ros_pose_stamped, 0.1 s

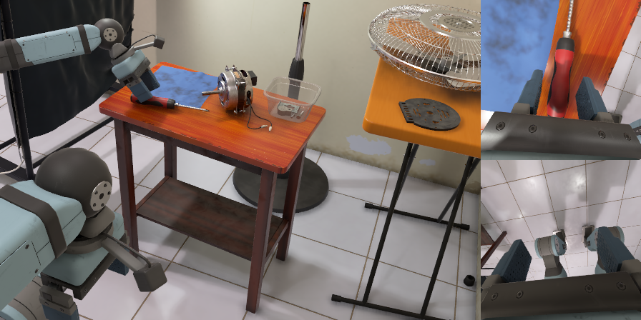R 510 38 783, 0 0 -100, 0 -100 0, 94. L 179 754 628, 56 10 -82, 17 -99 0, 49. Camera 804 -301 1312, -26 76 -59, 93 36 7
right_pose: {position: {x: 0.5097, y: 0.0382, z: 0.7832}, orientation: {x: -1.000, y: 0.000, z: 0.000, w: 0.000}}
right_gripper: {position: 0.0940}
left_pose: {position: {x: 0.1790, y: 0.7544, z: 0.6281}, orientation: {x: -0.950, y: -0.082, z: -0.299, w: 0.026}}
left_gripper: {position: 0.0490}

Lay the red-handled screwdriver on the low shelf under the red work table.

left_pose: {position: {x: 0.1786, y: 0.7534, z: 0.6126}, orientation: {x: -0.951, y: -0.082, z: -0.298, w: 0.026}}
